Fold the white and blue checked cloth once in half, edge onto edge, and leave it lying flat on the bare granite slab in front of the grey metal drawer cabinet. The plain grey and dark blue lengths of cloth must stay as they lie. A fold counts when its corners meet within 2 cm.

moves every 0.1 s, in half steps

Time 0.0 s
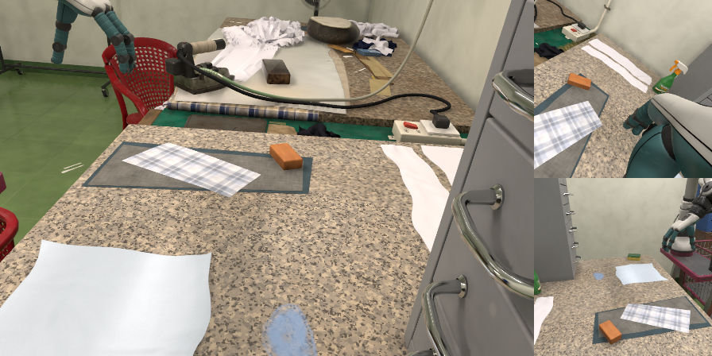C529 R431546419500600500600500493096t515488623i521606624m504606625r487607622e372444343

R497498499
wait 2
Re510500497
R498498501t500503501i500497501m500496500r500497500
R511512507500504500500t500512501i500488501m500488500r500488500
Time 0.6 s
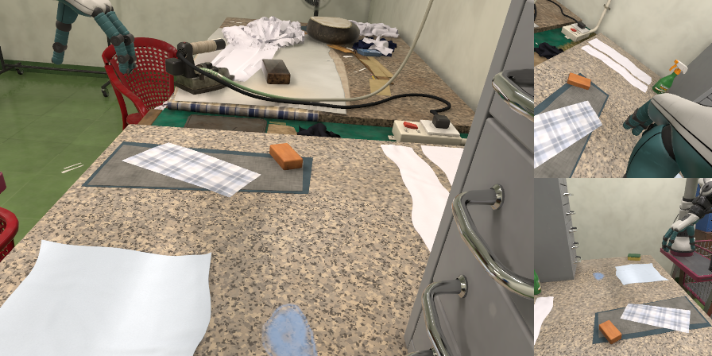C529 R431546419500600500600500493096t515488623i521605624m504606625r487606622e373444342

R524528521500508500500m500488500r500488500
R541546529500512500500t500513500i500488500m500488500r500489500
R548556534500516500500t500511500i500490500m500488500r500488500e550532568
R553562538500516500500t500512500i500488500m500488500r500488500
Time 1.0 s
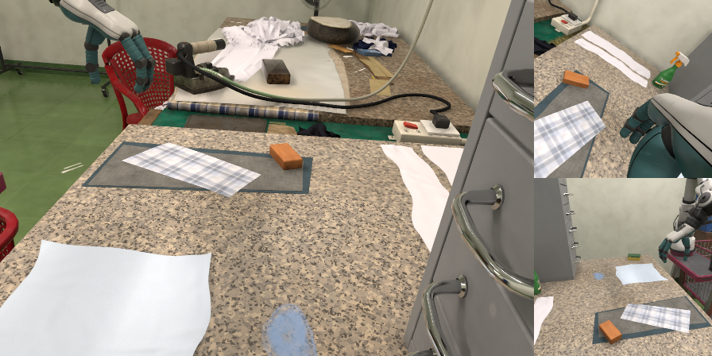C529 R441557425499600500599501483067t515506624i521588626m504588625r488589622e381449354

R559566539502518499500t500514500i500489500m500488500r500488500
R559568539502518499500t500512500i500489500m500489500r500489500
R559566539499518498500t500505500i500497500m500498500r500494500
R559568539499518498500t500499500i500498500m500498500r500498500
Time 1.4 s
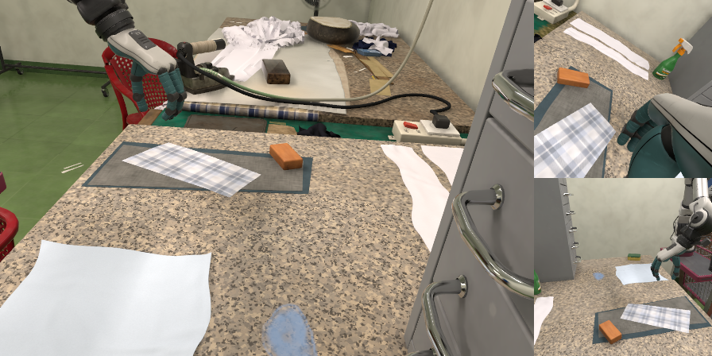C529 R454572434499600499595500470045t515517624i521577626m504578625r488577622e392459370

R556566539502518499500t500501500i500497500m500498500r500498500
R555568537502518499500t501516497i500489498m500493499e551568558
R551570534502516499500t500502500i500498500m500499500e554572554
R535570523502512499500t500499500i500501500m500499500e541562545
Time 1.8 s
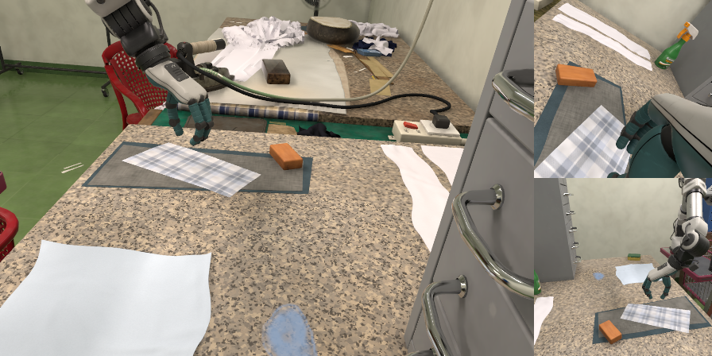C529 R466587441499600500591500458034t515524624i521572625m504574625r488575622e403474383

R517570513t499494501
R507560503
R500546500
R497524499
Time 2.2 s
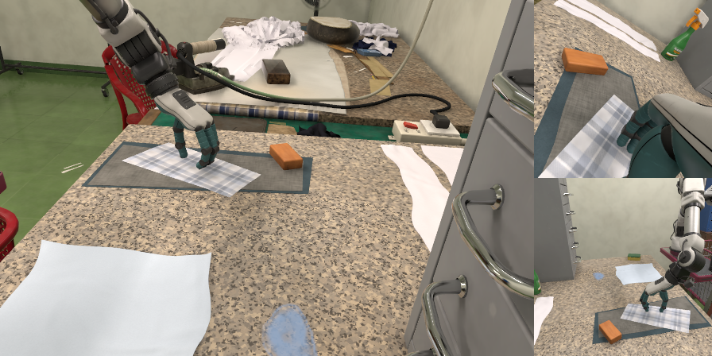C529 R467599442500600500590500457040t515520624i521574625m504574625r488575622e407483389

hold
hold
R497496499500502500500
hold
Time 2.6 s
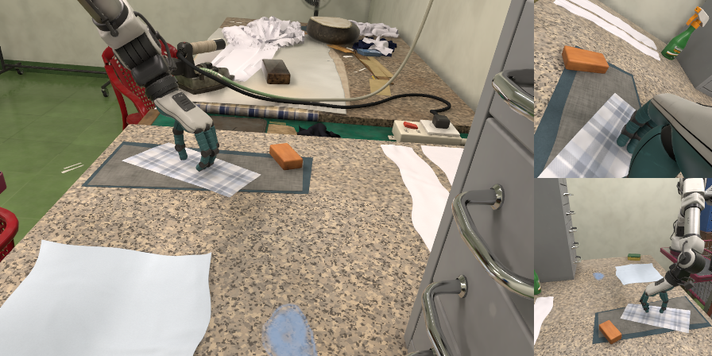C529 R467600442500600500590500456040t515520624i521574625m504574625r488575622e407483390

hold
R499496498
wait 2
R498494497
R498492497
hold
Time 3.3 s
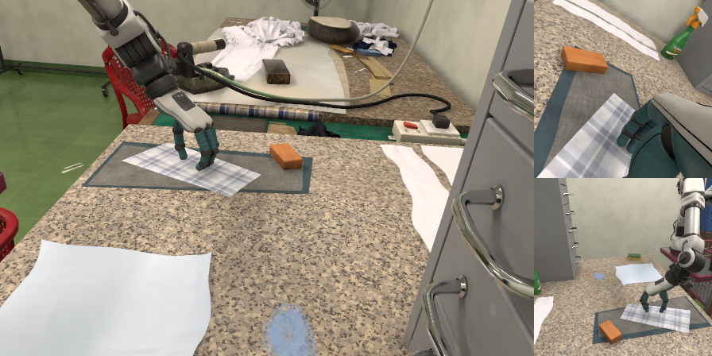C529 R467599442500600500590500456040t515520624i521574625m504574625r488575622e407483390

hold
R497498499
R497500502
R495504503
R496506505
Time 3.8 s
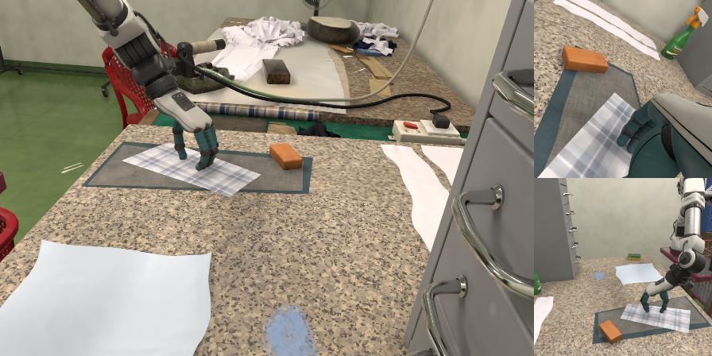C529 R467600442500600500590500456040t515520624i521574625m504574625r488575622e407483390

R496506505
R496506505499498498500
R495506503
R496506500500500500500
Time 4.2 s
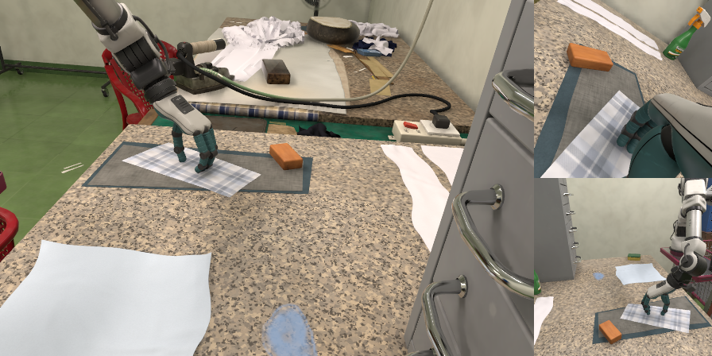C529 R466602444500600500590500457040t515520624i521574625m504574625r488575622e406485392

R499506498
R499506498
R497496499
R497496499t501500500
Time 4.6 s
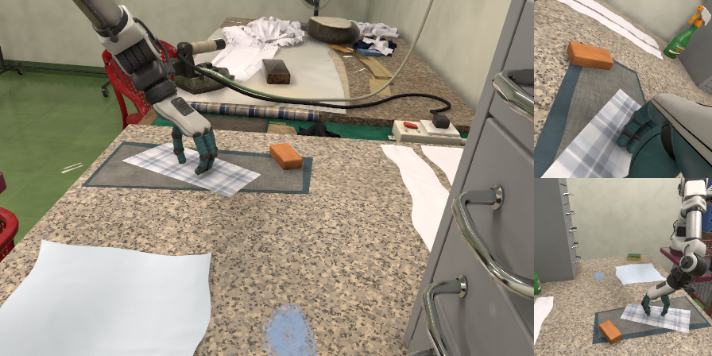C529 R466603444500600500590500457040t514519624i521574625m504574625r488575622e407485392

R499498498
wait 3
R499498498
hold
hold
Rm500501500
hold
R497500499
hold
hold
R499498498t500505500i500495500m500496500r500495500
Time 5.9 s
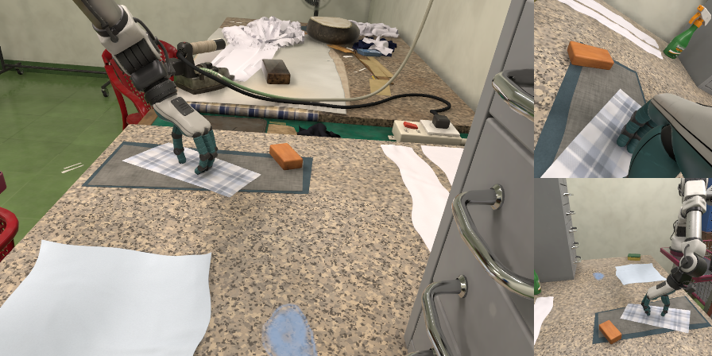C529 R466603444500600500590500457040t515519624i521574625m504574625r488575622e407485392

hold
R499500498m500496500r500495500
Rt500504500i500495500m500496500r500495500
Rt500504500i500495500m500496500r500495500
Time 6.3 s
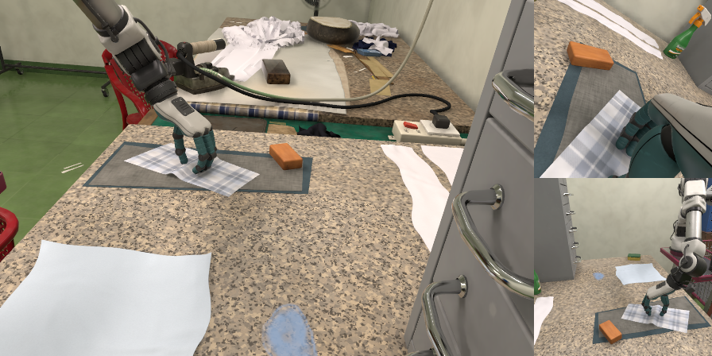C529 R466603444500600500590500457031t515523624i521569626m504569625r488568622e407485392

Rt500504500i500495500m500496500r500495500
Rt500505500i500494500m500496500r500495500
R497498499t500505500i500494500m500496500r500495500
Rt500505500i500493500m500496500r500495500
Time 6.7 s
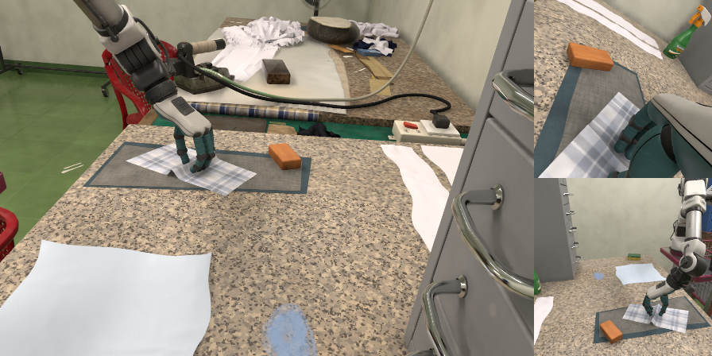C529 R466603444500600500590500457022t515528625i521564626m504564625r488562622e407485392

R497500499t500505500i500493499m500496500r500494500
Rt500505500i500492499m500496500r500494500
Rt500506499i500492499m500495500r500494500
Rt500506500m500495500r500494500
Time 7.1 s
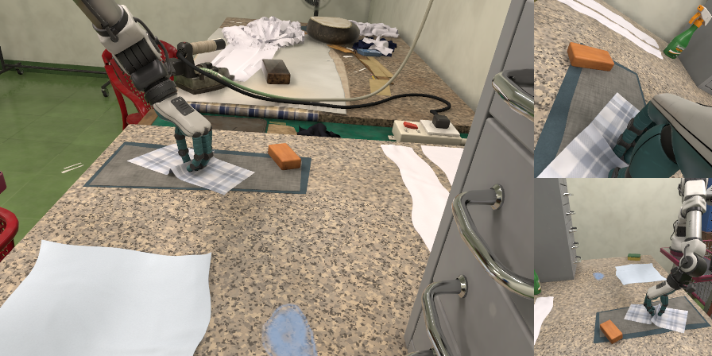C529 R466603444500600500590500457011t515532625i521556625m504559625r488555622e407485392

Rt500506499i500495500m500495500r500494500
Rt500505500i500495500m500495500r500494500
R499498498t500507500i500495500m500495500r500495500
Rt500506500i500494499m500495500
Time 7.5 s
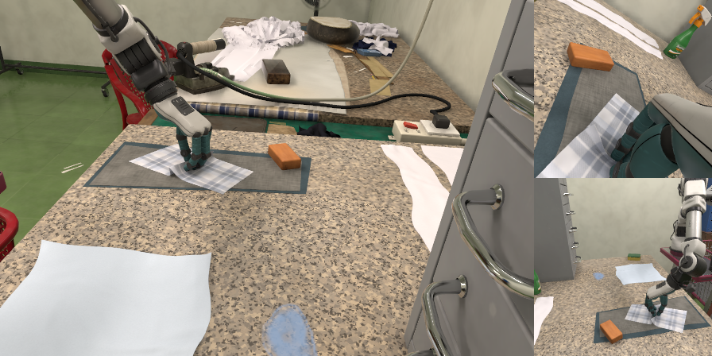C529 R466602444500600500590500457002t515536625i521552626m504553625r487548622e407485392

Rt500507499i500494498m500495500
Rt500507499m500494499
Rt500506498i499497499m500498499
Rt502519494i498490497m500495497
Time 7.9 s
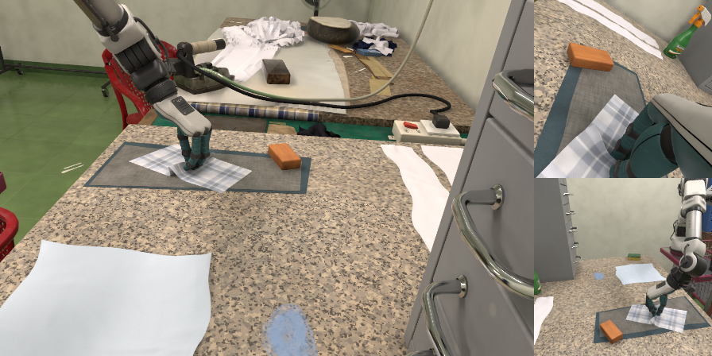C529 R466602444500600500590500457000t515536626i522551626m504552626r488547622e407485392

Rt503531486i498483492m501492495
Rt505540480i498477489m501489494
hold
hold
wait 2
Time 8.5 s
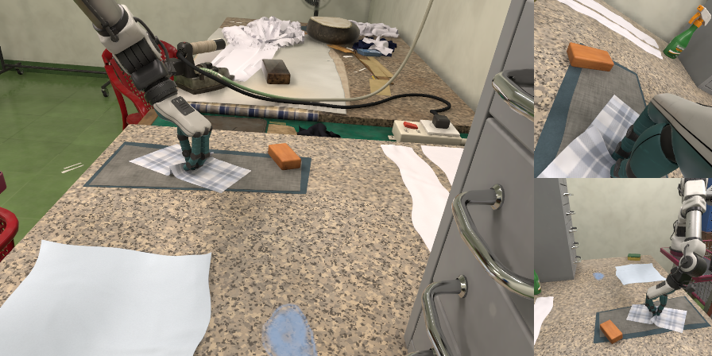C529 R466602444500600500590500457000t514537625i520549625m503552626r488547622e407485392

Rm502488494
R497492499
R497484499
R497472499
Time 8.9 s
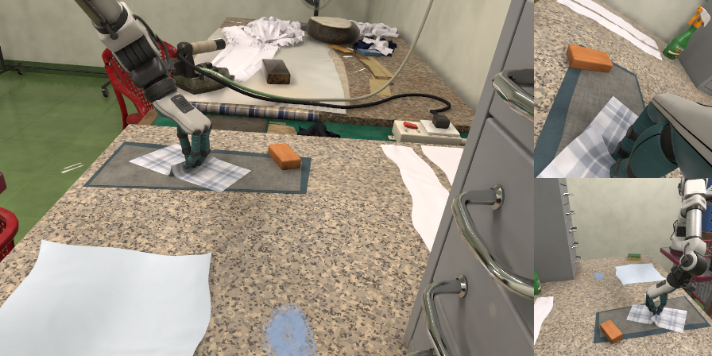C529 R466601444500600500590500457000t515537625i520549625m507552626r488547622e406485391

R499460498
R499462498
R499478498
R497492499
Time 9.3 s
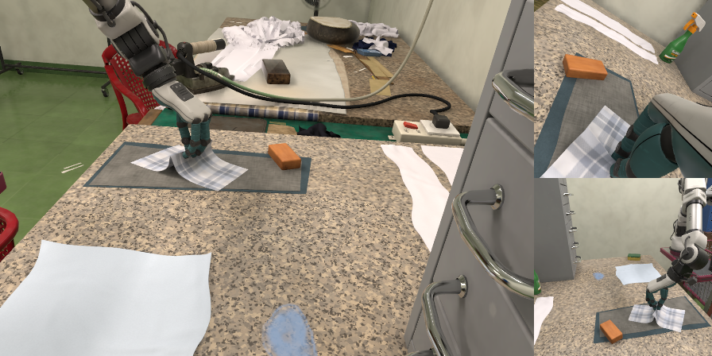C529 R466595443500600500590500457000t515537625i520549625m507552626r488547622e405481389

hold
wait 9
R499472498
R499446498e502476476
R497424499e501466467
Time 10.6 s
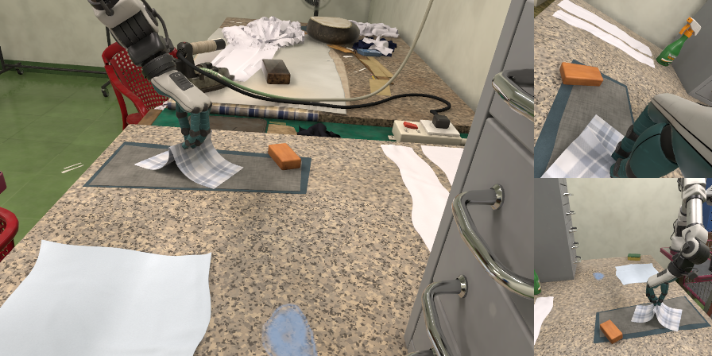C529 R466588443500600500590500457000t515537625i520549625m507552626r488547622e405479387

R499412498e494462464
R500408493
R506412482
R512432458500498500500
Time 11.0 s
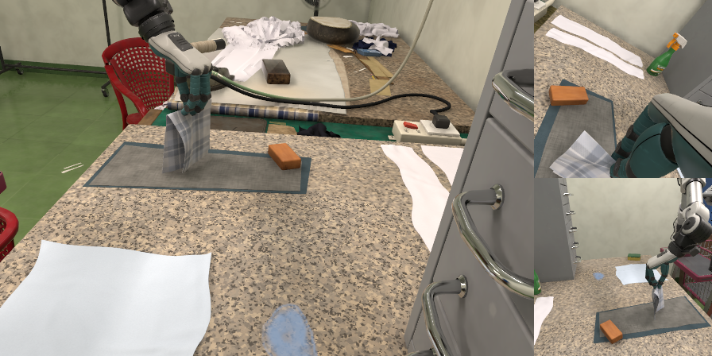C529 R467570441500600500590500457000t515537625i520549625m507552626r488547622e403470379

R518458433500496500500
R525478417500496500500
R526490412500496500500
R526496412500496500500
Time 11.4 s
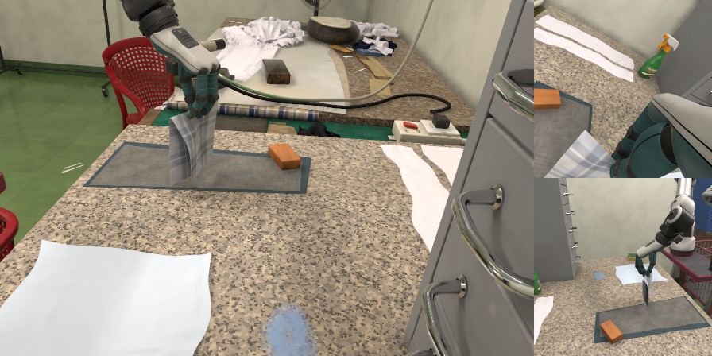C529 R472567424500600500592500460000t515537625i520549625m507552626r488547622e402462368

R526496412500496500500
R527496413500496500500
R525498415500496500500
R524498413500496500500
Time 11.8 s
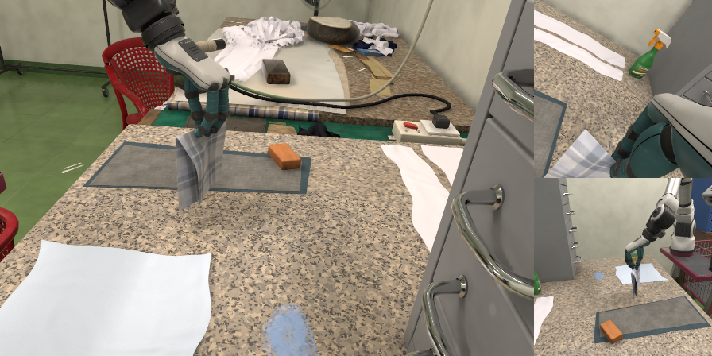C529 R478567405500600500593500463000t515537625i520549625m507552626r488547622e401457358

R524496416499496498500
R524496424
R519496442500498500500
R510498466
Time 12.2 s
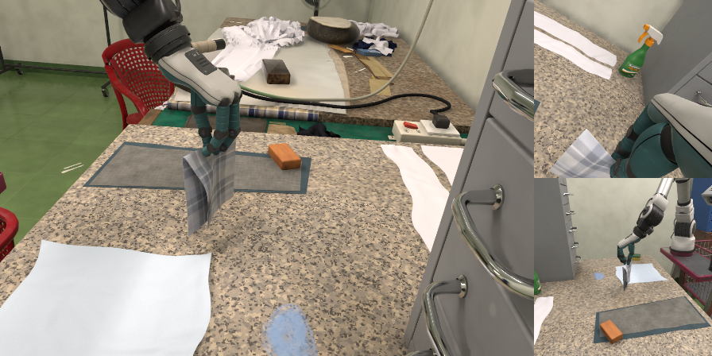C529 R483567392500600500594500465000t515537625i520549625m507552626r488547622e400453351

hold
R497498499
hold
hold
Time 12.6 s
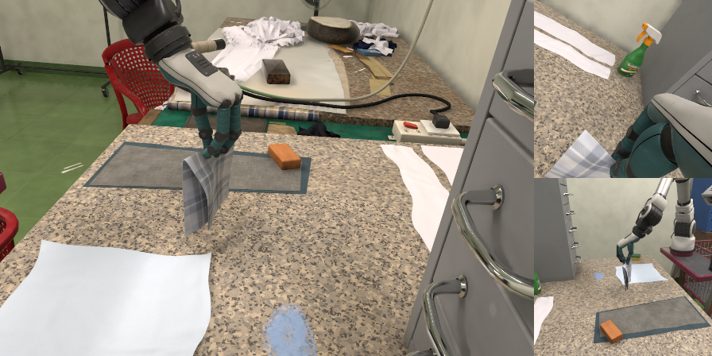C529 R483567390500600500594500465000t515537625i520549625m507552626r488547622e400453350

hold
R497498502
R496498505
hold
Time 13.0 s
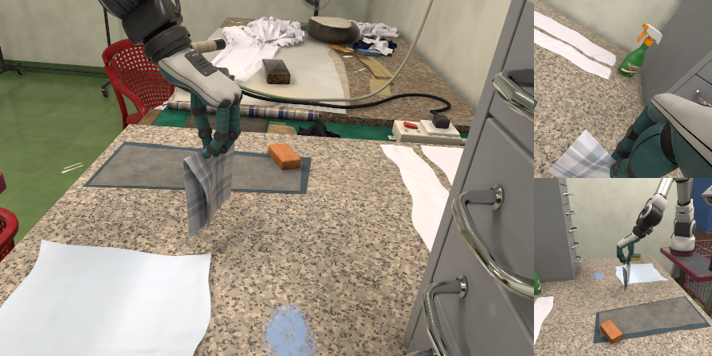C529 R483567391500600500594500465000t515537625i520549625m507552626r488547622e400453350

hold
hold
hold
hold
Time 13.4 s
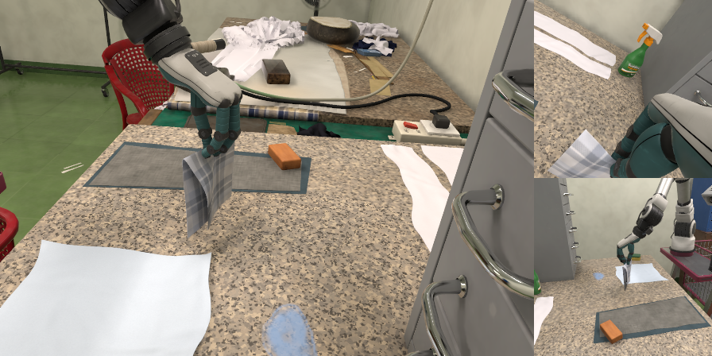C529 R483567391500600500594500465000t515537625i520549625m507552626r488547622e400453350

hold
hold
hold
hold
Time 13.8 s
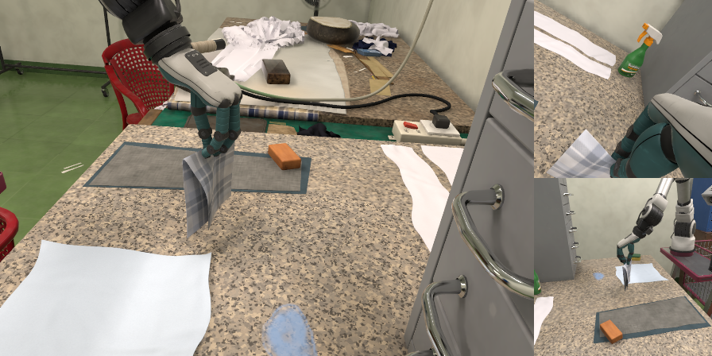C529 R483567391500600500594500465000t515537625i520549625m507552626r488547622e400453350

hold
hold
hold
hold
